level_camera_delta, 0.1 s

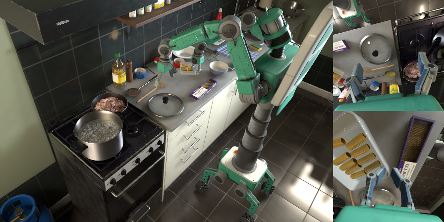R 258 1089 1647, 0 100 0, 75 0 -66, 15. L 29 922 1286, 0 100 0, -65 0 -76, 116. Base. Camera 1215, 3 67 75, 100 -4 0

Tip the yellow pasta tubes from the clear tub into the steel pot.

R499487499500518500485 L500500500 B500500500
